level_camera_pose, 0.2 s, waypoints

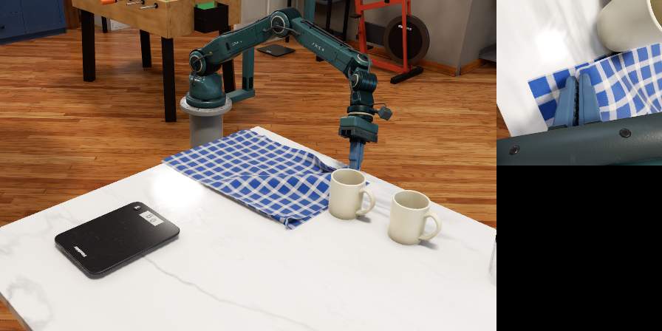R 283 648 1193, -10 83 -55, -70 -45 -56, 2. Camera 1613, 1 48 88, 100 -2 0
R571662548490583445430455444002

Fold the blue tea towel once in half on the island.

R571666548510591459428478435001
